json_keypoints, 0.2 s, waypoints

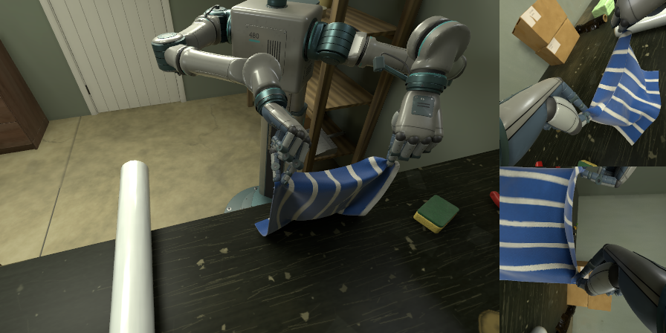R 603 253 1050, 78 3 -63, 11 98 19, 0, tips 14 47 122, 16 60 122, 6 39 79, -8 29 64, -17 31 56. L 446 435 1044, -2 0 -100, -99 -15 2, 0, tips 16 -44 120, 17 -58 121, 7 -33 70, -8 -29 65, -17 -30 57. Camera 950 369 1410, -65 -34 -68, -46 89 0
{"right": {"points": [509.8, 249.2, 1124.5, 602.2, 242.9, 1047.6, 604.5, 262.4, 1051.4], "thumb": [13.5, 46.6, 122.3], "index": [16.1, 60.1, 121.9], "middle": [5.9, 38.7, 78.6], "ring": [-7.7, 29.1, 63.8], "little": [-17.2, 31.4, 56.4]}, "left": {"points": [448.0, 435.5, 1164.3, 435.6, 433.5, 1044.6, 455.4, 436.5, 1044.1], "thumb": [16.2, -43.7, 120.0], "index": [16.9, -57.9, 121.3], "middle": [6.9, -32.6, 69.8], "ring": [-7.7, -28.6, 64.6], "little": [-16.9, -30.5, 56.9]}}

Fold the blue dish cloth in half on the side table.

{"right": {"points": [530.9, 265.2, 1074.3, 627.2, 264.5, 1002.0, 628.4, 284.0, 1006.2], "thumb": [17.8, 67.5, 112.3], "index": [19.1, 41.1, 115.9], "middle": [6.2, 37.0, 76.2], "ring": [-8.1, 28.4, 62.2], "little": [-16.7, 31.4, 57.1]}, "left": {"points": [468.9, 458.7, 1119.3, 458.4, 456.1, 999.4, 478.1, 459.3, 999.3], "thumb": [17.0, -57.0, 113.8], "index": [18.5, -45.6, 117.4], "middle": [6.9, -32.5, 69.4], "ring": [-8.0, -28.9, 63.2], "little": [-16.4, -30.3, 58.4]}}
